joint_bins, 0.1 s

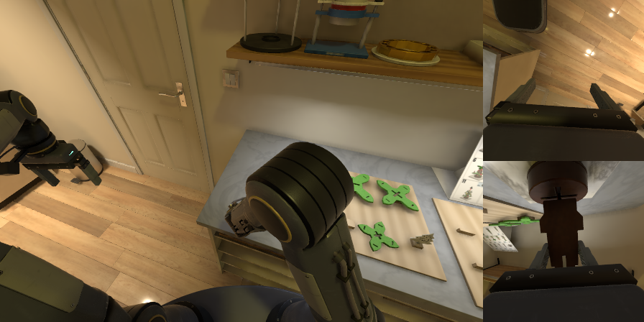R joints -63 48 -28 125 -88 65 154, 451 -146 992, 71 -63 -31, 66 75 -1, 54. L joints 3 11 -26 78 -13 83 -27, 399 463 1103, 0 0 -100, 0 100 0, 110. Torso joints 505. Base. Camera 53 0 1521, 70 -2 -71, -3 -100 0

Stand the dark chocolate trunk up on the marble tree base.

128 128 128 128 128 128 128 113 128 128 128 128 128 128 128 255 128 128 128 128
